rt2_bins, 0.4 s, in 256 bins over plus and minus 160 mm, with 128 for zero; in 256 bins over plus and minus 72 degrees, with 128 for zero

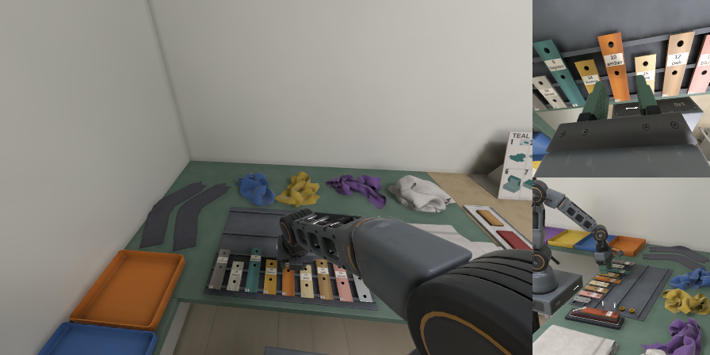R 358 134 79, 13 0 -99, 4 -100 1, 44. Base. Camera 27 176 628, 80 9 -60, 11 -99 0

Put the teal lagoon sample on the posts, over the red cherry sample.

0 110 188 121 128 129 126 136 128 128 128
